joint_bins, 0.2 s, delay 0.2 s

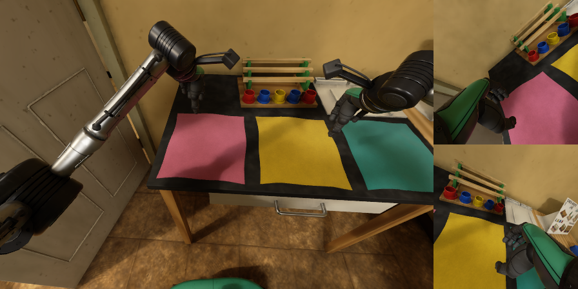R joints 44 77 -37 126 47 -82 76, 484 -330 938, 5 6 -100, 86 -51 2, 46, tips 15 16 125, 21 76 126, 4 78 126, -12 78 122, -28 79 109. L joints 60 15 -45 95 25 -93 39, 584 25 943, 0 0 -100, -99 13 0, 45, tips 15 -17 124, 21 -77 126, 4 -77 125, -12 -78 122, -28 -80 109. Torso joints 232. Base. Head -3 42. Camera 142 -5 1279, 64 -4 -77, -5 -100 1

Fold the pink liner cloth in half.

141 104 114 111 122 132 108 119 128 128 128 128 128 128 128 128 128 128 128 128 128 128 128 126 131 129 118 133 141 117 119 128 129 128 128 127 128 128 128 128 128 128 128 128 128 128 128 128 128 128 128 128
